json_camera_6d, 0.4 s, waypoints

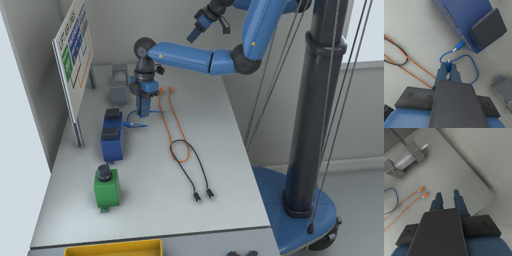R 3 -368 1604, -55 52 65, 37 -54 75, 30. L -169 -54 1362, -9 88 46, -72 -38 58, 13. Base. Camera 810, -3 -82 -58
{"right": {"position": [0.003, -0.368, 1.604], "rotation": [-0.747, -0.657, -0.102, 0.374, -0.542, 0.753], "gripper": 0.030}, "left": {"position": [-0.169, -0.054, 1.362], "rotation": [-0.686, 0.276, -0.673, -0.722, -0.378, 0.580], "gripper": 0.013}, "base": [0.000, 0.000, 0.000]}

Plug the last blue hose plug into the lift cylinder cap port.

{"right": {"position": [0.003, -0.368, 1.604], "rotation": [-0.747, -0.657, -0.102, 0.373, -0.542, 0.753], "gripper": 0.030}, "left": {"position": [-0.185, -0.131, 1.468], "rotation": [-0.941, 0.054, -0.335, -0.308, -0.546, 0.779], "gripper": 0.007}, "base": [0.000, 0.000, 0.000]}
